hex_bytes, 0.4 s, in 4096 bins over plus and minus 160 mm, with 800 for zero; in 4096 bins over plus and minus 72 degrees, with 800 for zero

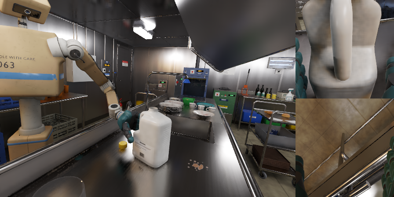R -652 211 124, 0 100 0, 92 0 39, 156, tips 0 -96 181, 43 93 184, 14 93 184, -14 93 184, -43 93 184. L 1 305 677, 72 21 -66, -68 0 -74, 156, tips 0 97 180, 43 -93 183, 14 -93 183, -14 -93 183, -43 -93 183. Camera 419, 1 18 98, 100 -6 0

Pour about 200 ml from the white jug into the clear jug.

8007FF80080080080000080080080080080080080080080080080080080080080081480989C800800800000800800800800800800800800800800800800800800800
